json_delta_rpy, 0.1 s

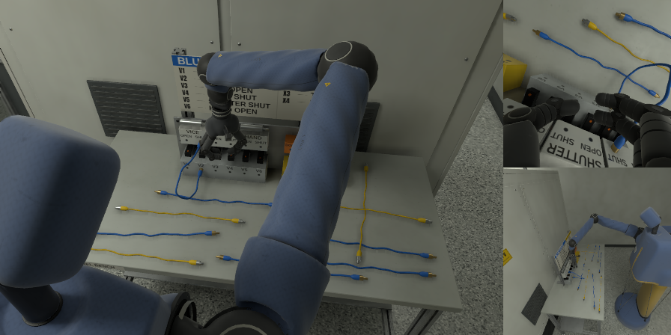R 850 -40 163, 1 1 -100, -39 92 0, 22, tips 0 -23 159, 15 22 160, -15 21 160. Base. Camera -105 -270 1073, 70 10 -71, 14 -99 0

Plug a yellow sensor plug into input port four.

{"arm": {"position": {"x": -7.1, "y": -22.4, "z": -8.0}, "rotation": {"roll": 0.0, "pitch": -0.3, "yaw": 7.2}, "grip": 0.14}}
